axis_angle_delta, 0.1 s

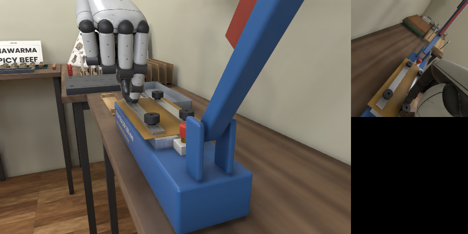R 520 -27 101, 2 0 -100, 8 -100 0, 6, tips 22 46 176, 23 84 178, 10 64 89, -14 61 80, -31 59 72. Base. Camera 411 -507 205, 37 88 -31, 92 -39 0

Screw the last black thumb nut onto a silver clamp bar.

position: 0.0 0.1 -0.1; rotation: 0.01 0.07 -1.00 14.0; gripper: 0.0; thumb: 0.1 0.9 -0.2; index: 0.1 -1.0 -0.3; middle: 0.0 0.0 0.0; ring: 0.0 0.0 0.0; little: 0.1 0.0 0.0
base: 0.0 0.0 0.0
